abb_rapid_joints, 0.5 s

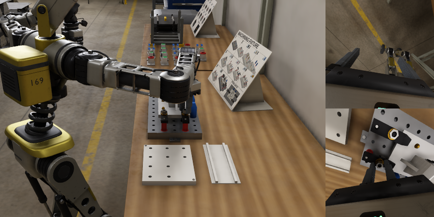R joints 84 74 -82 113 89 -92 -133, 388 -337 98, 0 0 -100, 13 99 0, 26. L joints 89 80 -70 126 101 -105 48, 322 321 181, 0 0 -100, 0 -100 0, 110. Torso joints 431. Base. Camera -603 -1215 690, 64 65 -41, 72 -70 2
T_ROB_R: MoveAbsJ [83.7,73.8,-82.4,112.9,89.0,-92.1,-133.3], vmax, fine, tool0;
T_ROB_R: g_MoveTo 26.1;
T_ROB_L: MoveAbsJ [89.2,79.9,-70.2,125.9,101.3,-105.4,47.6], vmax, fine, tool0;
T_ROB_L: g_MoveTo 110.0;
Set_torso [430.7];
Set_base [0.0,0.0,0.0];

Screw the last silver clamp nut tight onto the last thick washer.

T_ROB_R: MoveAbsJ [83.4,73.8,-82.0,112.9,88.9,-92.2,-129.9], vmax, fine, tool0;
T_ROB_R: g_MoveTo 0.1;
